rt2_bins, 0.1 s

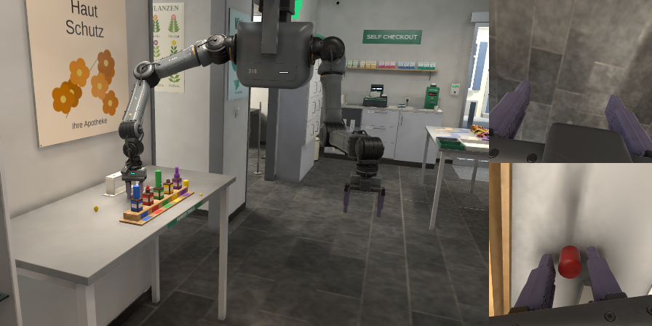R 318 -517 910, 0 0 -100, 31 -95 0, 40. L 465 420 1026, 0 0 -100, 0 -100 0, 94. Base. Camera 1745 386 1473, -93 -27 -24, -29 96 3

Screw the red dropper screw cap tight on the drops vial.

0 128 128 127 128 128 128 146 128 128 128 128 128 128 0 128 128 128
